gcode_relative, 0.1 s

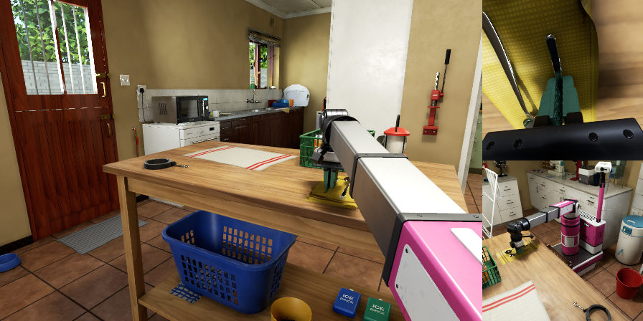R 738 435 915, 0 0 -100, -5 100 0, 6. Camera -114 213 1186, 82 52 -23, 53 -85 -1

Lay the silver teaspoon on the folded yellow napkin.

G91 G1 X0.0 Y0.1 Z0.0 A0.0 B0.0 C0.0 S23.9
